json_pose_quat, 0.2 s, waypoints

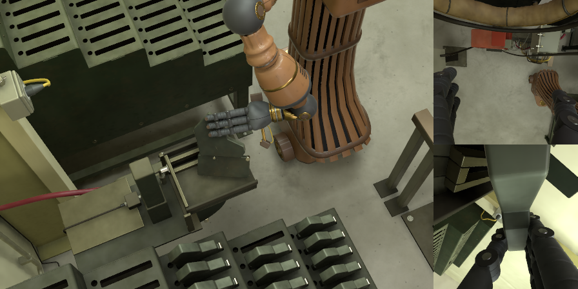R 333 -615 1249, -30 -94 -17, 60 -33 73, 21, tips 0 -5 153, 23 33 158, 0 33 158, -23 34 158. L 359 686 1537, 17 0 -99, 0 -100 0, 126, tips 0 76 145, 23 -74 147, 0 -74 147, -23 -74 147. Camera 1061 -843 2698, -41 12 -90, 38 92 -5
{"right": {"position": [0.333, -0.615, 1.249], "rotation": [0.556, 0.750, 0.160, -0.321], "gripper": 0.021, "thumb": [0.000, -0.005, 0.153], "index": [0.023, 0.033, 0.158], "middle": [0.000, 0.033, 0.158], "ring": [-0.023, 0.034, 0.158]}, "left": {"position": [0.359, 0.686, 1.537], "rotation": [0.001, -0.996, 0.000, -0.086], "gripper": 0.126, "thumb": [0.000, 0.076, 0.145], "index": [0.023, -0.074, 0.147], "middle": [0.000, -0.074, 0.147], "ring": [-0.023, -0.074, 0.147]}}

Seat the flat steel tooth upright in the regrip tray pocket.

{"right": {"position": [0.350, -0.628, 1.271], "rotation": [0.510, 0.741, 0.224, -0.375], "gripper": 0.006, "thumb": [0.000, 0.058, 0.106], "index": [0.023, -0.021, 0.143], "middle": [0.000, -0.022, 0.143], "ring": [-0.023, -0.022, 0.142]}, "left": {"position": [0.359, 0.687, 1.536]}}
